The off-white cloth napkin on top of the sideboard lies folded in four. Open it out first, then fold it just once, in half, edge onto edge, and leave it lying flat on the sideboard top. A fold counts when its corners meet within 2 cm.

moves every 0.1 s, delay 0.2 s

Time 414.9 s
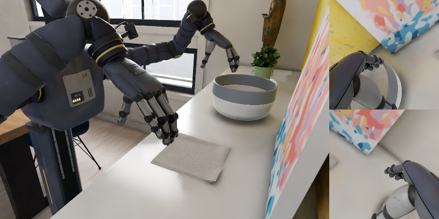C524 R491553347500600500588500453096t515488623i521606624m504606625r487607622l472604602e411548323 L550549457500600500412500547096t515512623i521394624m504394625r487393622l472396602e513544535

hold
Lm500502500
Li498500500m500519499r500511501l500502501
Li496500500m500544485r500542494l502524507
Li495500500m501555462r502563467l506554496
Lm502540457r503550448l507560468
Li498500500m502517470l505538455
Ll501511465
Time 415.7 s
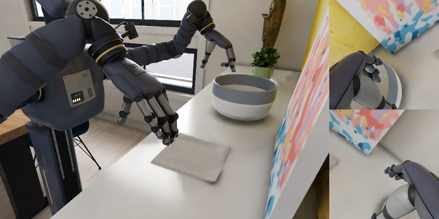C524 R491553347500600500588500453096t515488623i521606624m504606625r487607622l472604602e411548323 L550549457500600500412500547073t515512623i516396624m505453591r489457590l477451597e513544535

Lm500501494l500500486
Lm500500495r500499495l500499494
Rm500498500
Ri498500500m500481499r500489501l500498501
Ri496500500m500456485r500458494l502476507
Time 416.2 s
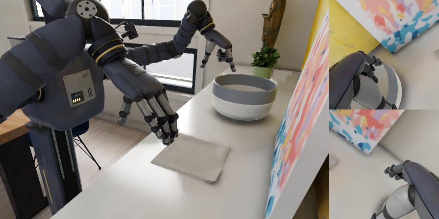C524 R491553347500600500588500453096t515488623i521606624m504606625r487607622l472604602e411548323 L550549457500600500412500547072t515512623i515394624m506457575r490460567l479461560e513544535

Ri495500500m502445462r502437467l506446496
Rm502460457r503450448l507440468
Ri498500500m502483470l505462455
Rl501489465
Rm500499494l500500486
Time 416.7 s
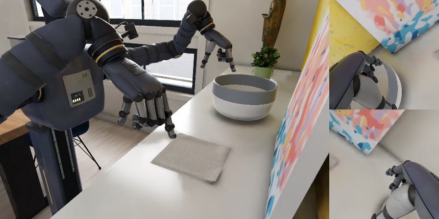C524 R491553347500600500588500453071t515488623i516604624m506544582r490539575l479538576e411548323 L550549457500600500412500547072t515512623i515394624m506457574r490460566l479461560e513544535

Rm500500495r500501495l500501494
hold
R500501502502500500500
R501503504504501499500
R502504506506502499500e498502499
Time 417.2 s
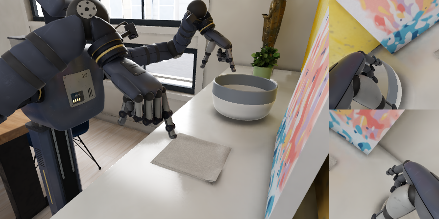C524 R491554348500600501588501453072t515488623i515606624m506543574r490540566l478539560e411549323 L550549457500600500412500547072t515512623i515394624m506457574r490460566l479461560e513544535

R502506509509502499500e497501499
R502507512512503499500e497502499
R502508514515504499500e497504499
R503508517518505500500e495504498
R503508519521506500500e494503498
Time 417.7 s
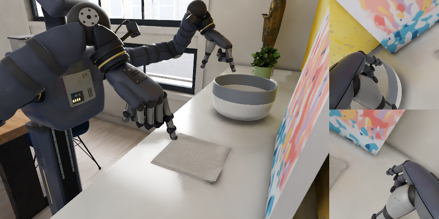C524 R492557354502598520586509449072t515488623i515606624m506543574r490540566l478539560e410550322 L550549457500600500412500547072t515512623i515394624m506457574r490460566l479461560e513544535

R502507521524508501500e494505498
R501506523527509502500e493505498
R502504524530511503500e493507498
R501501524533513505500e491507498
R501498524535515508500e491506497
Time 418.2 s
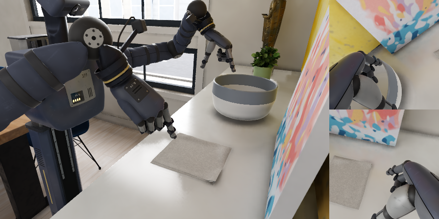C524 R493560368506578562576537447072t515488623i515606624m506543574r490540566l478539560e407553321 L550549457500600500412500547072t515512623i515394624m506457574r490460566l479461560e513544535

R502495523538516510500e490506497
R502491520540518513500e488507497
R503487515542519516500e490508498
R505485510545520519500e489506498
R507484503547521522500e487507498
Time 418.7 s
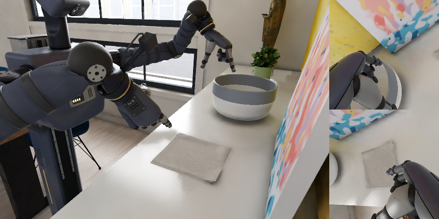C524 R496553381526513596543587476072t515488623i515606624m506543574r490540566l478539560e402556320 L550549457500600500412500547072t515512623i515394624m506457574r490460566l479461560e513544535

R509483496548521526500e487506498
R511485489550521529500e488508499
R513487482551521531500e488508499
R513492475553520533500e487505499
R514497469555519535500e485507499
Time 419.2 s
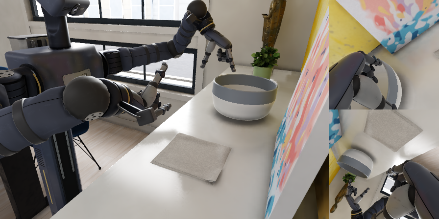C524 R503543375570461560498583556072t515488623i515606624m506543574r490540566l478539560e395560319 L550549457500600500412500547072t515512623i515394624m506457574r490460566l479461560e513544535

R515501465557518535500e488507500
R518499468555517530500e493504500
R521492482544517520500e502498500
R523487496530517512500e510491500
R521488504522516509500e512489500
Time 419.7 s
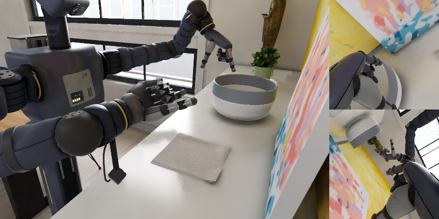C524 R515541358598480498502499600072t515488623i515606624m506543574r490540566l478539560e390561319 L550549457500600500412500547072t515512623i515394624m506457574r490460566l479461560e513544535

R518494506518516510500
R514502505515516512500
R510510505513515514500e514488502
R506517505511515516500e512489502
R501522504510515519500e511487502
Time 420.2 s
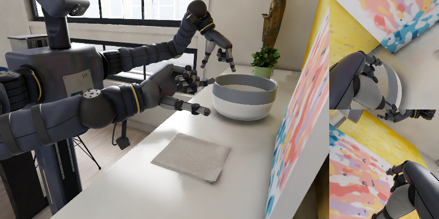C524 R523542358595505469531474591072t515488623i515606624m506543574r490540566l478539560e397554319 L550549457500600500412500547072t515512623i515394624m506457574r490460566l479461560e513544535

R496520498513516520500e508484502
R490513486521520519500e502484501
R483505475530524517500e497486501
R478499472534526515500e492485500
R474497475534526513500e490485500
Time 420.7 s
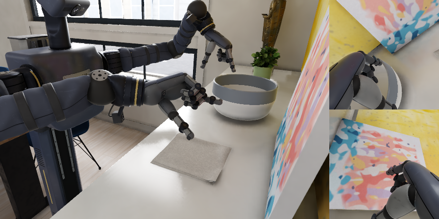C524 R518552353570551451570464562072t515488623i515606624m506543574r490540566l478539560e400547320 L551549457500600500412500547072t515512623i515394624m506457574r490460566l479461560e513544535

R472496480533525511500e489487500
R471497486530524511500e491490500
R471498490527523511500e493489501
R471498494524521510500
R471498496521519509500
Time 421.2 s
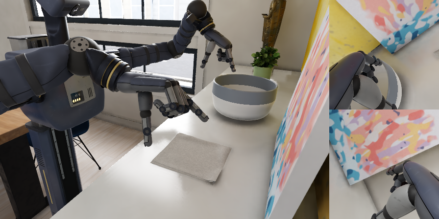C524 R502553343534589469593464499072t515488623i515606624m506543574r490540566l478539560e394540320 L550549457500600500412500547072t515512623i515394624m506457574r490460566l479461560e513544535

R472499497518517509500
R473502497514515509500
R475504498510513509500e493493501
R477504498508511509500
R480504498506508508500
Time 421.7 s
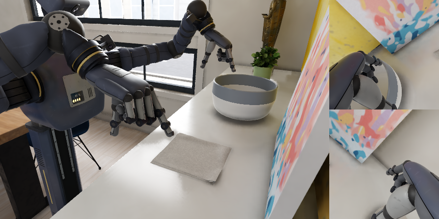C524 R485554342512599492591485461072t515488623i515606624m506543574r490540566l478539560e390538320 L550549457500600500412500547072t515512623i515394624m506457574r490460566l479461560e513544535

R483504498505506507500
R487503498504505505500
R491502499502504504500
R495501500
hold
